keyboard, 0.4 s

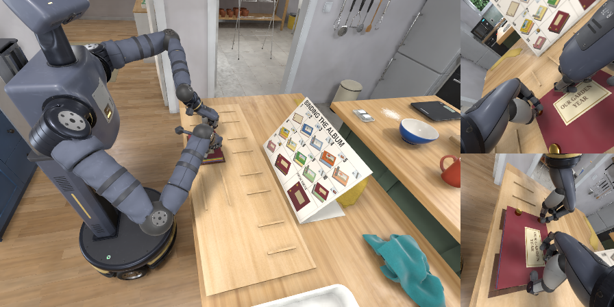R -45 691 694, 0 100 1, 26 -1 97, 32, tips 16 15 107, 16 80 108, 6 44 75, -9 40 66, -21 39 60. L -45 669 814, 2 100 -1, -99 2 -12, 0, tips 6 -45 122, 18 -46 123, 7 -45 66, -10 -40 57, -23 -41 52. Base. Camera 725, 5 71 71, 100 -7 0

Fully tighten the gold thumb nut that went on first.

L> d1 r13 s1 z15 thumb -1 25 3 index -4 -27 3 middle 0 1 8 ring 1 0 9 little 1 2 7 B 0 0 0.1
